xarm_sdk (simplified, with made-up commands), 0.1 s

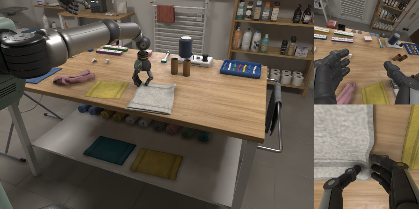R 726 -273 866, 3 7 -100, -20 98 6, 22, tips 0 -22 145, 23 18 147, 0 18 147, -23 17 147. L 737 78 1246, 81 -20 -55, -10 -97 20, 76, tips 0 48 145, 23 -46 147, 0 -46 147, -23 -46 147. Camera -398 -818 1466, 80 32 -51, 37 -93 -1
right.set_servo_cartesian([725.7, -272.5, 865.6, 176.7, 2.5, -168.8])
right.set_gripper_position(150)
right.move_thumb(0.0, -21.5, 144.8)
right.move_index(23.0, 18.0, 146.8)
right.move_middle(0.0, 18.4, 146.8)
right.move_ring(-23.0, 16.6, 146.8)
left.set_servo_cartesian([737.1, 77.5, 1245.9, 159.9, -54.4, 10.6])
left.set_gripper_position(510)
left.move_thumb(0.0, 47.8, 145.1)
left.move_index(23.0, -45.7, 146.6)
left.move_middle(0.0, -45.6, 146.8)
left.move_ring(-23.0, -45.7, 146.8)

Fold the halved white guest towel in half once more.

right.set_servo_cartesian([725.5, -276.7, 866.7, 169.2, 4.3, -168.7])
right.set_gripper_position(86)
right.move_thumb(0.0, -16.5, 144.8)
right.move_index(23.0, 12.5, 146.8)
right.move_middle(0.0, 12.9, 146.8)
right.move_ring(-23.0, 11.6, 146.8)
left.set_servo_cartesian([737.4, 77.4, 1245.7, 160.0, -54.4, 10.6])
left.set_gripper_position(509)
left.move_thumb(0.0, 47.5, 145.1)
left.move_index(23.0, -45.2, 146.6)
left.move_middle(0.0, -45.4, 146.8)
left.move_ring(-23.0, -45.4, 146.8)
